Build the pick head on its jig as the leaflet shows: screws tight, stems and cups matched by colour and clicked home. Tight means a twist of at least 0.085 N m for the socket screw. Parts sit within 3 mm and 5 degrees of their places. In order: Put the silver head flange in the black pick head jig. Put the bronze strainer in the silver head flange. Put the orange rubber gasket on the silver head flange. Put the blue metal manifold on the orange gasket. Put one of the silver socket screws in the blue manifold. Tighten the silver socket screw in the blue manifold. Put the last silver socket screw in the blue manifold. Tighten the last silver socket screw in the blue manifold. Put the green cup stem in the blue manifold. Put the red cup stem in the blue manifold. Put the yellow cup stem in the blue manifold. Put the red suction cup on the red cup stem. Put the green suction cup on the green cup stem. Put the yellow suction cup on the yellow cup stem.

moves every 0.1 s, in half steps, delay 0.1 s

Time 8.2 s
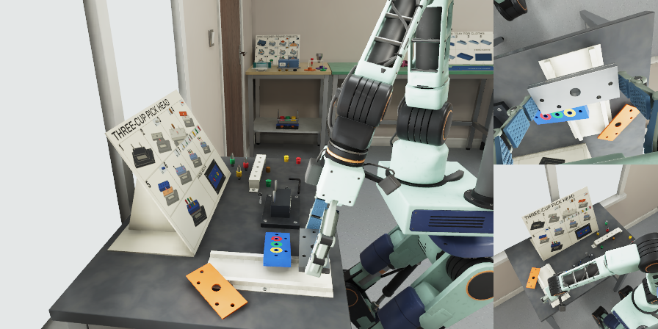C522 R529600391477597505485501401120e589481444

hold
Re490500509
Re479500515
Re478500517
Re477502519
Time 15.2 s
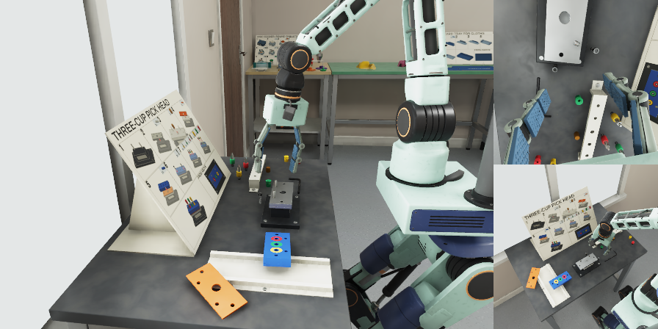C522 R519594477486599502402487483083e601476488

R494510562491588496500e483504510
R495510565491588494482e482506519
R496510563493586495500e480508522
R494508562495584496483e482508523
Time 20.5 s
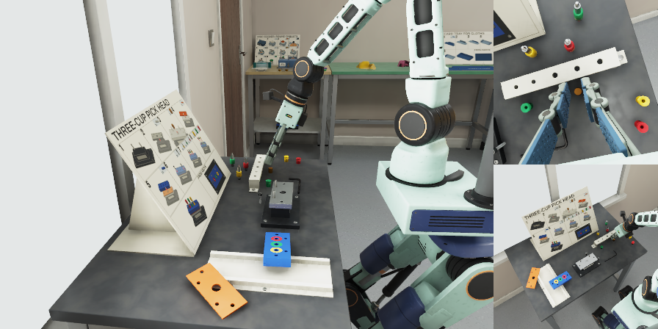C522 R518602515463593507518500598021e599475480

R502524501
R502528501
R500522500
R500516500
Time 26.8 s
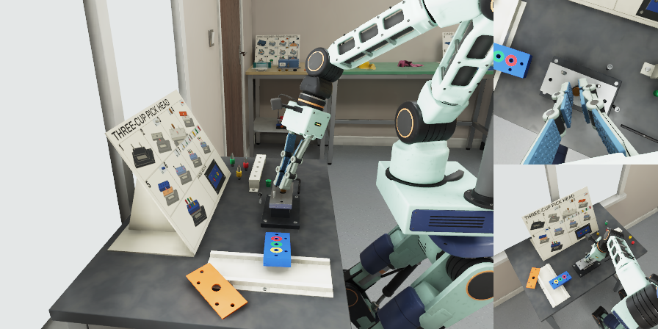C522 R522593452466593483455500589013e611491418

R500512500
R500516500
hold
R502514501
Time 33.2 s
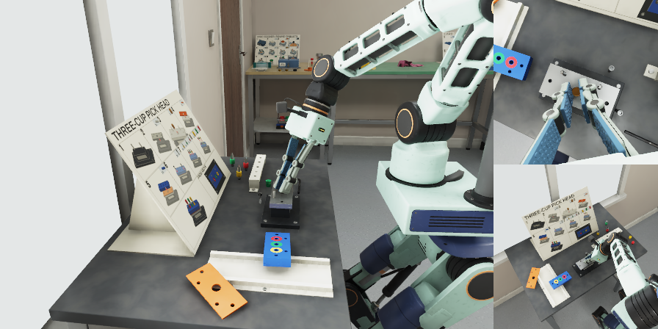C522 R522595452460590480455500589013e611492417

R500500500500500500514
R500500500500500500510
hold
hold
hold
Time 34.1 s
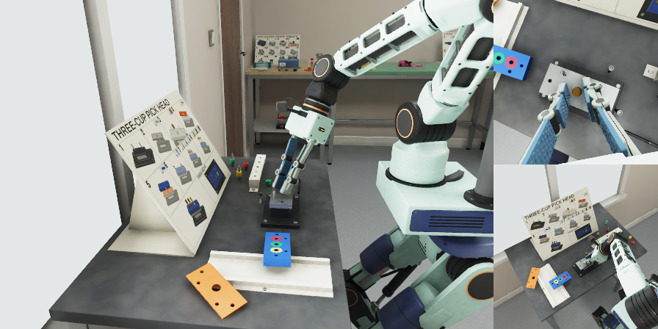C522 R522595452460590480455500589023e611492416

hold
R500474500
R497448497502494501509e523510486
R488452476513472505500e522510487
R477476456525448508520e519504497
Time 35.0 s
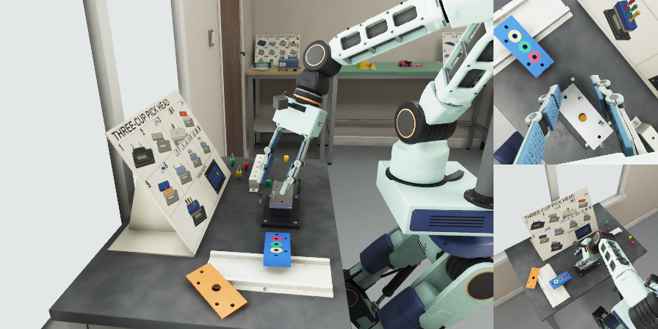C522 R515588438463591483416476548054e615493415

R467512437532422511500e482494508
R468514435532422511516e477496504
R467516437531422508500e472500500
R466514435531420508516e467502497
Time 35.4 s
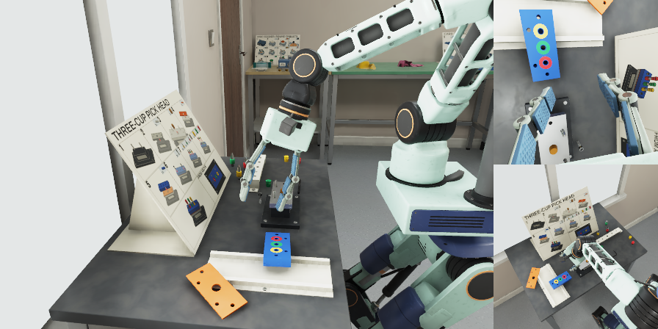C522 R507591424467593486407465486076e611492416

R465514436529422508500e466506493
R468514435527420507517e465510490
R466516435528420505500e461514489
R467514437528420505516e462516487
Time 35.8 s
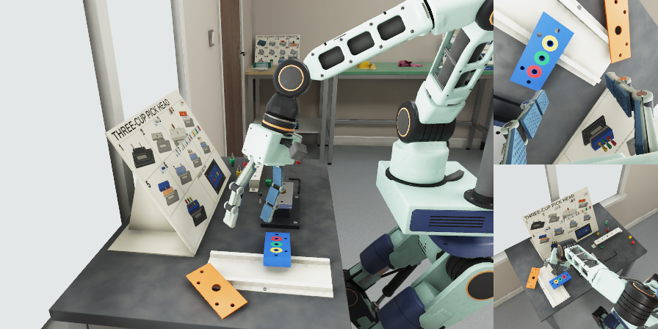C522 R500594410470595489436471429098e603494414

R467514437527420507500
R467514437526420504516
R467516437525420503500
R465516436525418503517
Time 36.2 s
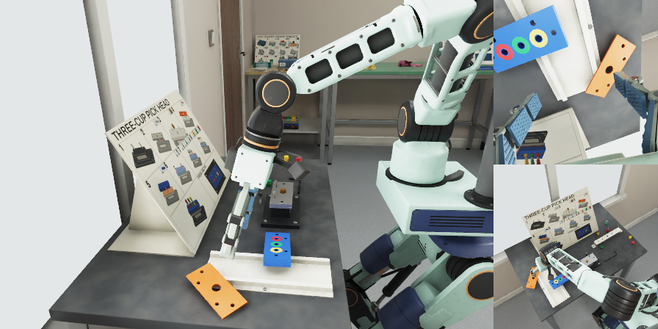C522 R492597396473596492490489401119e595499410

R467514437523420501500
R468512440522424500511
R473512450517436500500
R480510464512452503500
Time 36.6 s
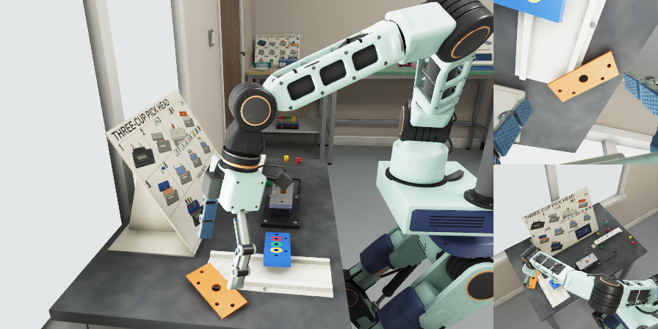C522 R485600383477597495547507412137e584506407

R490504481506474502500
hold
hold
R500518500503502493500
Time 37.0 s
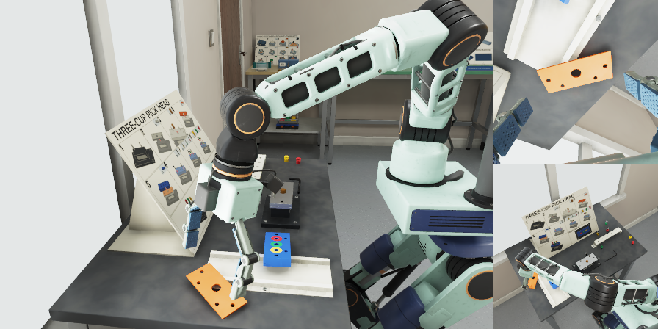C522 R483601380477597496561511421137e581509406

R500538500509502489500
R498544499508502490500e479544477
R500534500504500495500e491534479
R500522500501500498500
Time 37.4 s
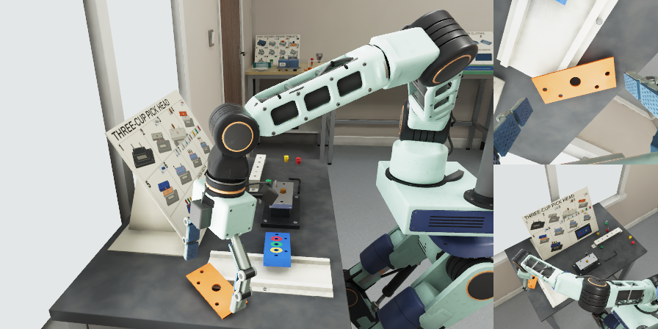C522 R483608379483599501561511421137e577515403

R500512500
hold
hold
R502500501500500500460
R502500501500500500460
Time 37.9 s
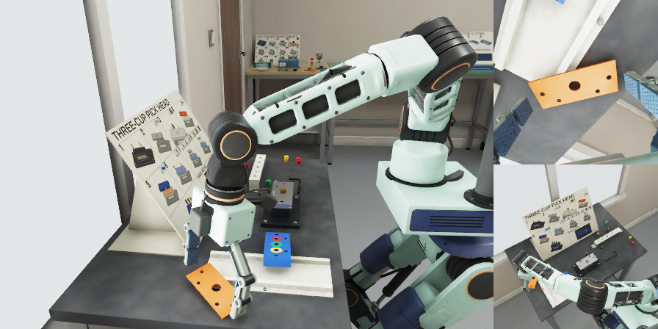C522 R483610379483599501561511421137e576517401

R500500500500500500460
R498500499500500500460
R500500500500500500460
R500500500500500500490
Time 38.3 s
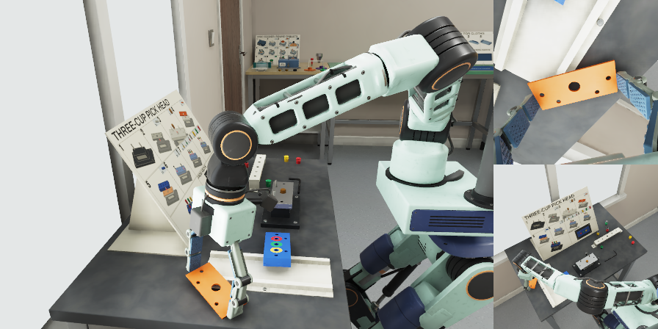C522 R483610379483599501561511421119e577517401

R500500500500500500490
R500500500500500500490
hold
R500494500
R500486500
R500468500
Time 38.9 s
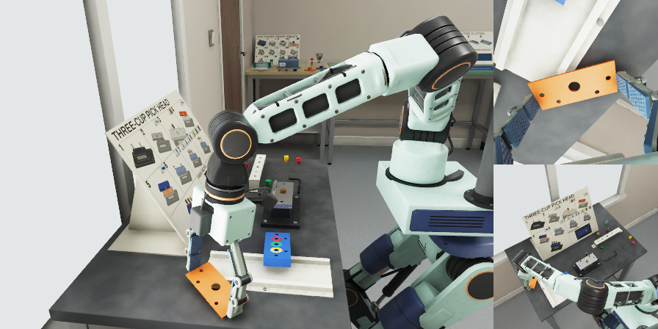C522 R483609379483599501561511421119e577517401

R500456500
R500458500
R500468500
R498482499
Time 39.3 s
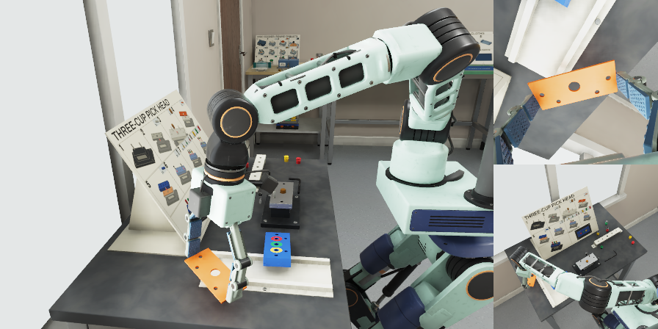C522 R483601379483599500561511421119e578514403

hold
hold
R500500500
hold
Re502506494
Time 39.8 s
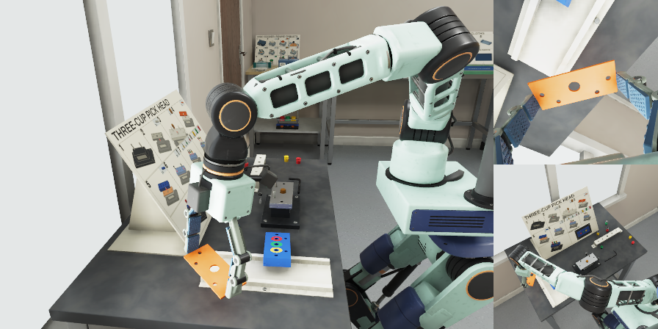C522 R483600379484599501561511421119e578514403

Re508514486
R500498500e509518482
R504478510500502500500e513500494
R513452522498506499500e520478508
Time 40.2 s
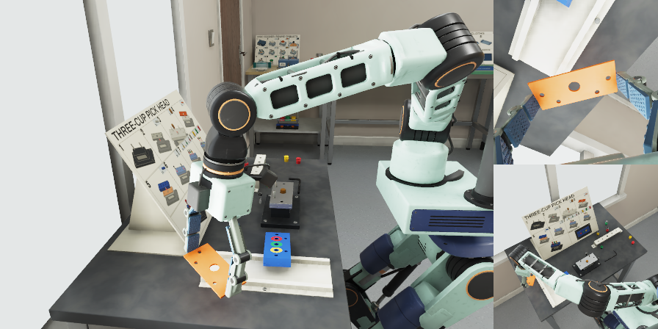C522 R483599380484599501561511421119e579516401

R523430544497514501500e533456520
R533426563497522501500
R542438584497528501500
R547460597497530501500
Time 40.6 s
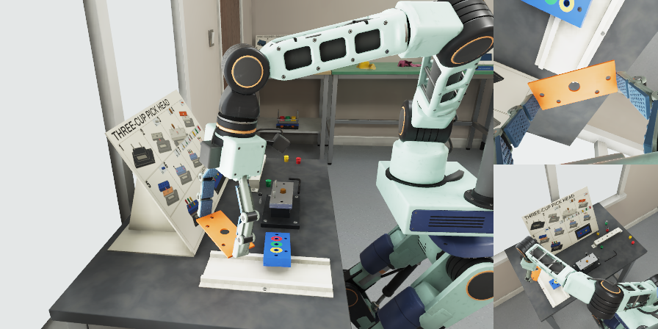C522 R489585391482598500550509414119e586508404

R551480603496532500500
R552494605496534500500
R552500605497534501500
R552500605497534501500
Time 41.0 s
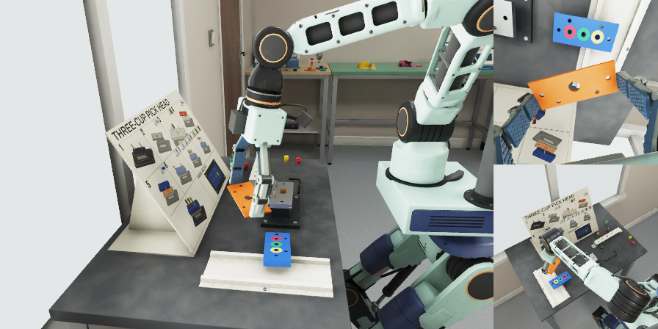C522 R500581413481598499528505404119e599496412

R552500605496534500500
R552502605496534500500e541486516
R551516603497532501500e532502496
R549532597497532501500e520508487
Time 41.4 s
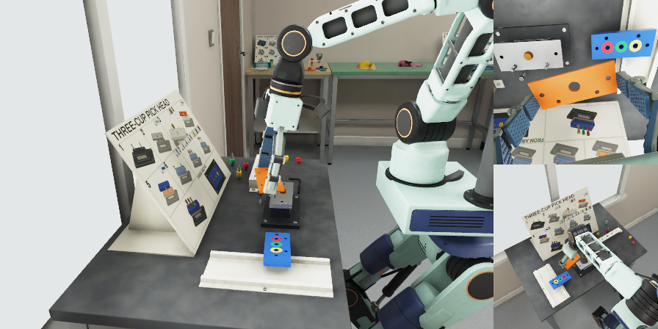C522 R512582435479598500503501400119e609490419

R540546583497526501500e504506491
R529552561497520501500
R516538535500512500500
R506514511
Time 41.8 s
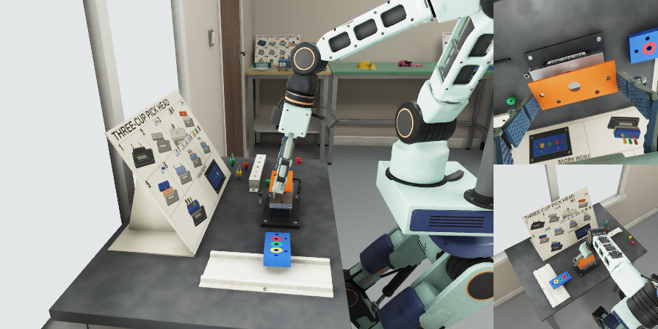C522 R520592451479598501486497401119e610490419

hold
hold
R500504500
R498508499502500501500
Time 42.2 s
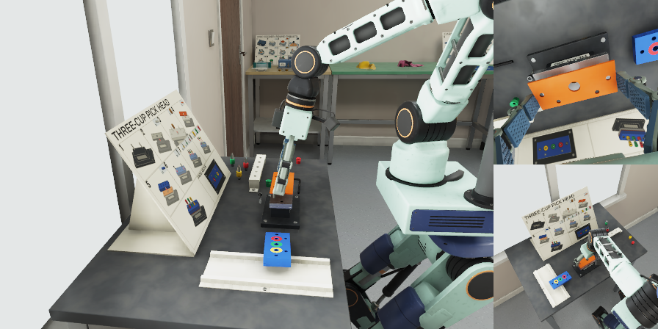C522 R520592452479598501485498401119e610490418

R498512499
R498512499
hold
hold
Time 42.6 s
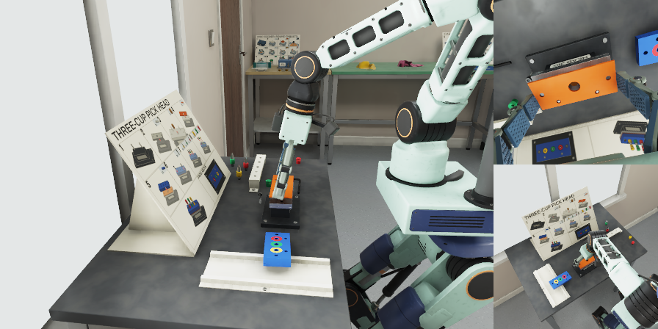C522 R520595452478598502485499401119e609491418

hold
R500516500
R500528500
R500520500
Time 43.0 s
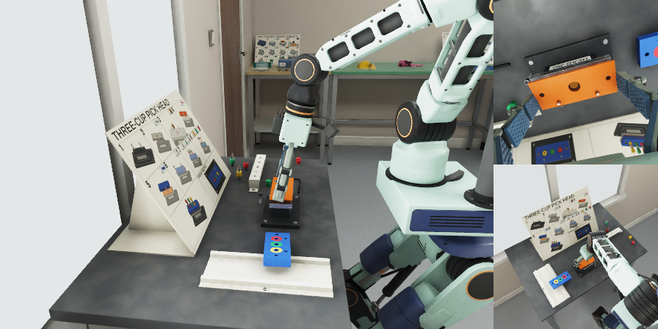C522 R520597451478598502485499401119e608491418

R502506501
hold
hold
R502502501500500500515
hold
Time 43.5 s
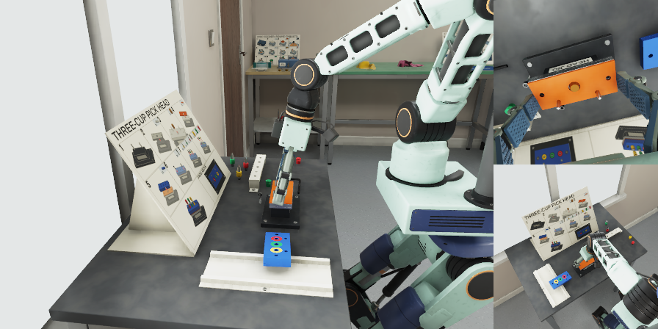C522 R520599452478598502485499401119e607490419

hold
hold
hold
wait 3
R499474497
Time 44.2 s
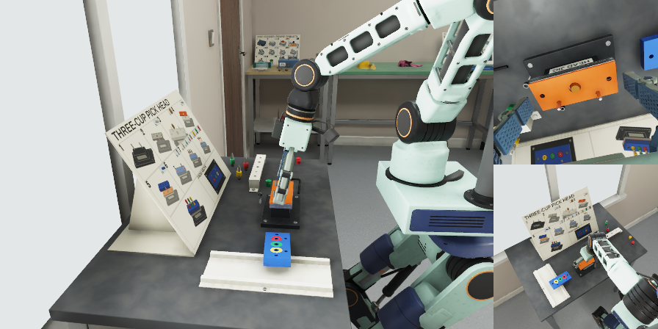C522 R520599452478598502485499401134e607490419

R499450493500494500489e525506491
R498452473503472497500e519508490
R492468449506446491477e505504493
R490484433506430490500e494496504
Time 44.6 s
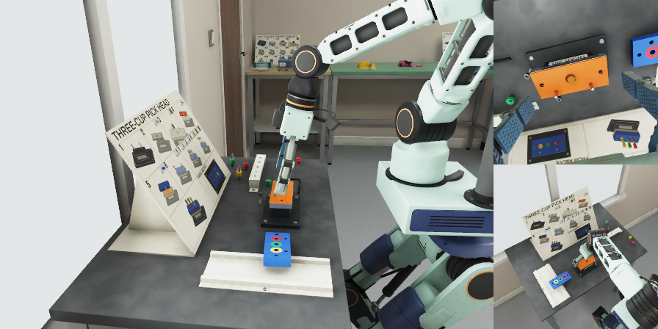C522 R520591449479598501494500400128e611491418

R491496425506422491483e487484523
R491504425502420494500e482484523
R490506423500420494481e474486522
R490510423500420496500e469486524
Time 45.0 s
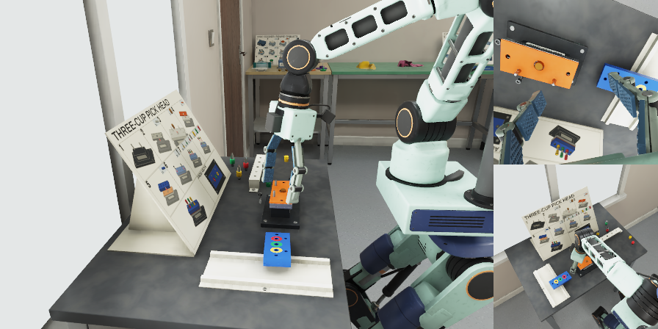C522 R517589434486599496548503413099e608489420

R489516425499420497481e465488523
R491522427496422500500e462496515
R492528430496426500487
R494528441496438500500
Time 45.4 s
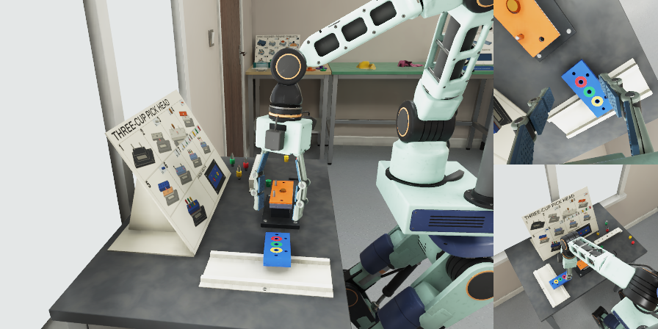C522 R515593417493599489590501456075e600488424

R494524457495454502500
R497512480495476502500
R500504494
hold
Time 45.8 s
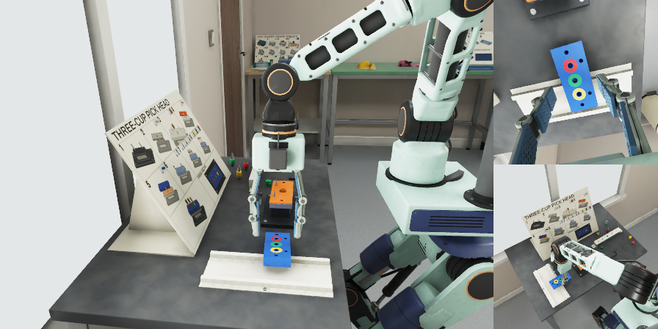C522 R514598408497599485600501490068e595489423

hold
R502518501
R502536501499500497500
R500540500
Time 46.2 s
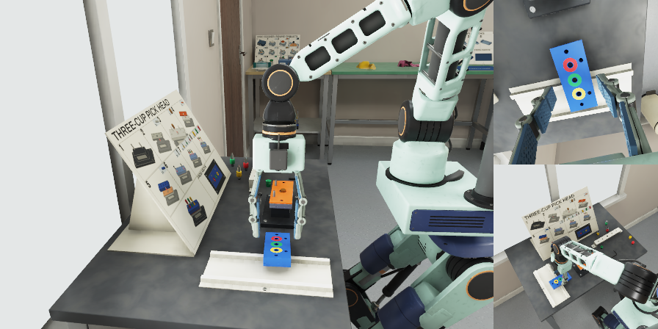C522 R514599408497599484599501490068e594490423

R497532501
R500522500
R500512500
hold
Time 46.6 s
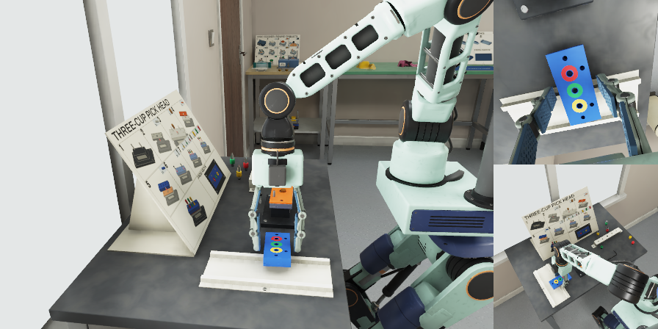C522 R514606407498599484600500490068e591492420

hold
R500500500500500500460
R500500500500500500460
R500500500500500500460
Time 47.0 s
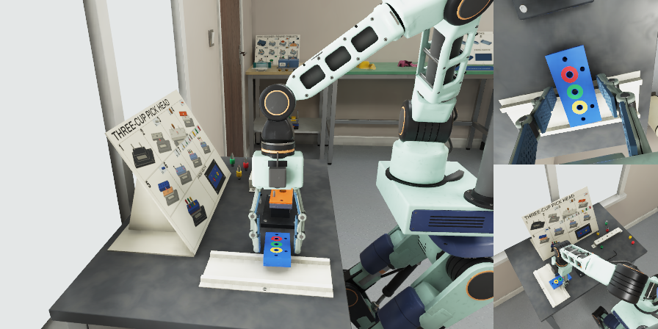C522 R514607408498599484600500490066e591492420

R500500500500500500460
R500500500500500500490
R500500500500500500490
R500500500500500500490
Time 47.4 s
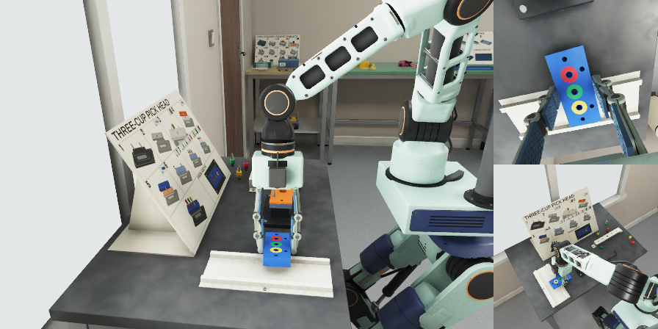C522 R514607408498599484600500490052e591492420

hold
R500498500
R500494500
R500486500
R500468500
R500454500
R500452500
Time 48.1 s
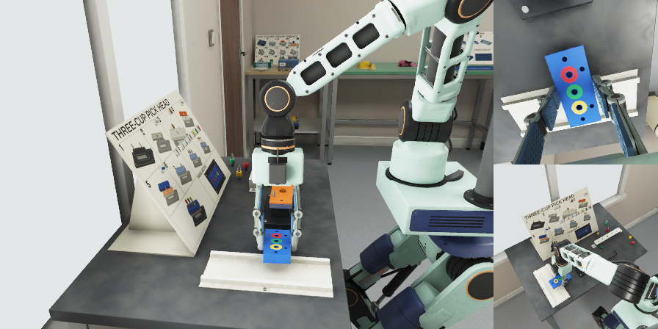C522 R514604408498599484600500490052e592491421

R500464500
R500482500
hold
R500498500
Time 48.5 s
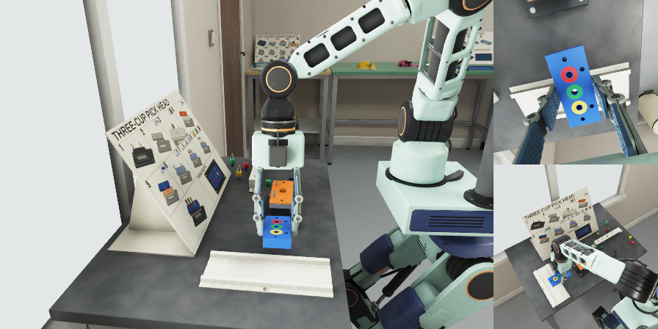C522 R514596408498599484600500490052e594489423

hold
R499496502500502500500
R501486509501518498500
R501472518500536496500
R504462527501556492500
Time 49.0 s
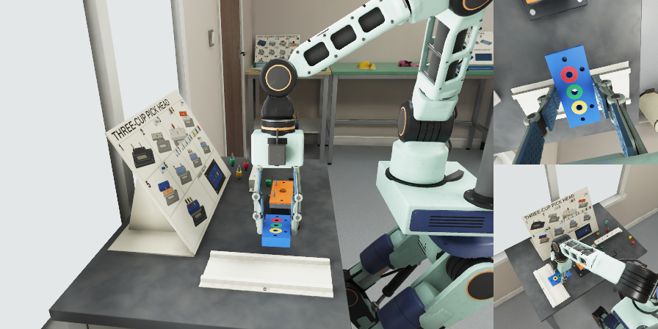C522 R514596408498599484599500488052e595489423

R505458535503572488500
R507462537503580488500
R506468539503582488500
R505476541503582488500
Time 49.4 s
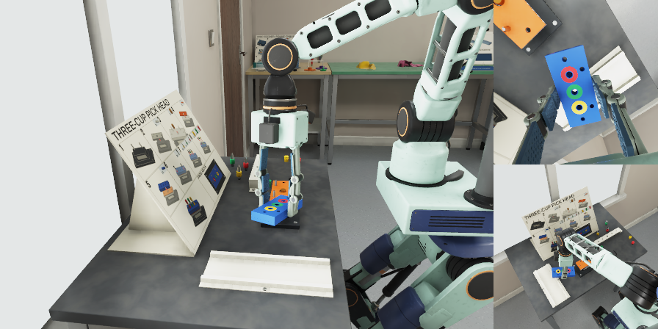C522 R515587415497599486579493438052e600488423

R505482541504584489500
R507488542504584491500
R506492539504584491500
R505496541503584493500e497532460
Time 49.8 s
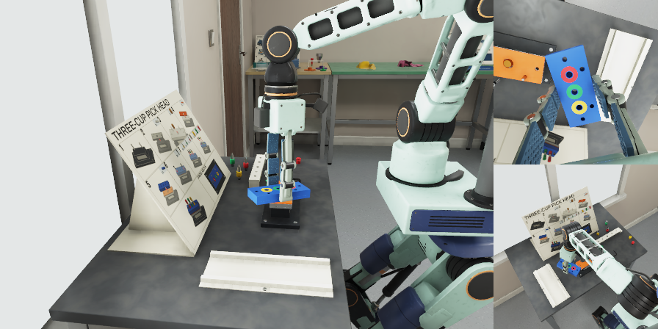C522 R517583424498599490527491404052e602492417

R505500541503586493500e493536458
R506500539503584493500e492534462
R505500541503584493500e486536464
R505502541502584494500e486536466
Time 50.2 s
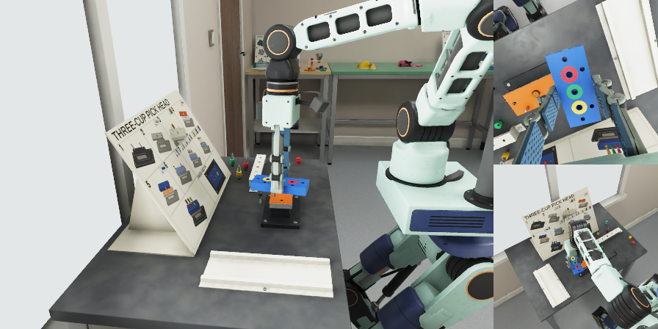C522 R518583433498600493463492407052e601499409

R505504541503584497500e483538467
R505508541503584497500e479540466
R506512539503582497500e473542470
R505516541503582497500e472544474
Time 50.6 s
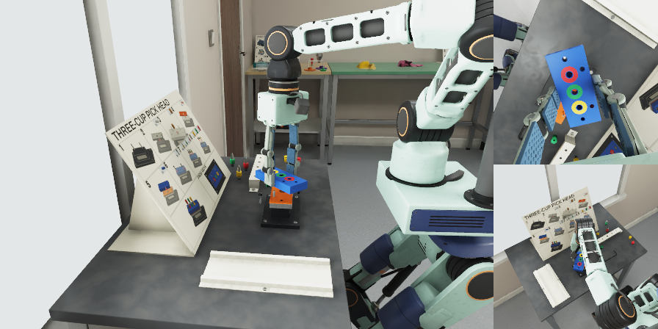C522 R519584442497600496415495448052e598507402

R506518539503580497500e471544475
R504516532503566499500e475536481
R504512523503550499500e480528485
R503508514502528501500
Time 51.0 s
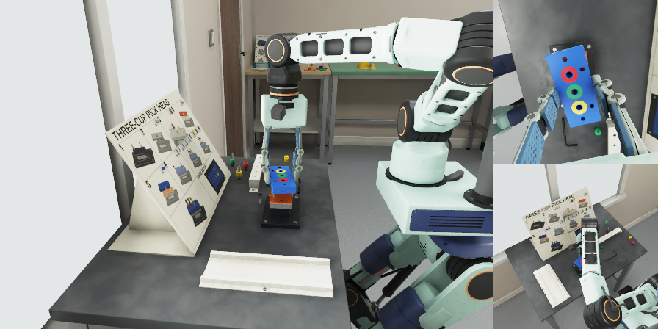C522 R520588450498600499400498502052e592516396

R500502504500508500500
hold
R500498500500500500500
hold
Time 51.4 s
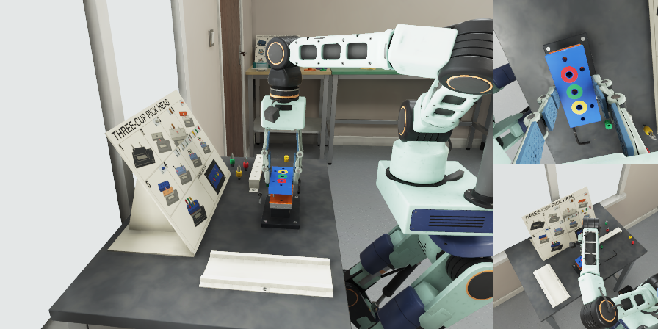C522 R520589451498600499401498515052e590518395

R503502499
R503506499
R503510499
R502510501
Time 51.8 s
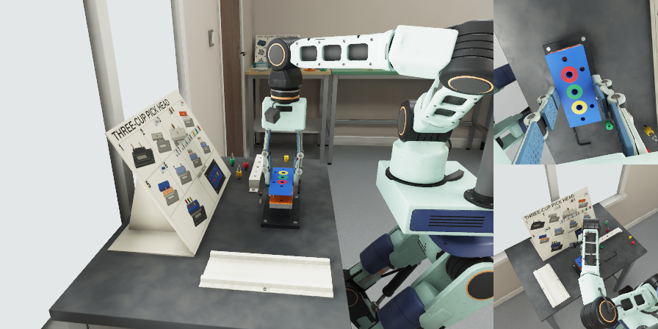C522 R521590451498600499401498515052e590518395

hold
R500500500
R500498500501500498500
hold
